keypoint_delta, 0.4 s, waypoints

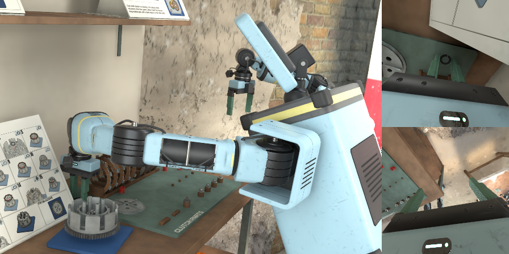R 222 379 1901, 0 100 0, 67 0 74, 110. L -286 580 1396, 0 100 0, -90 0 43, 26. Base. Camera 602, 2 24 97, 100 -9 0

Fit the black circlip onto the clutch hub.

R499500499502501501502500501 L499495500523500489477500511 B500500500
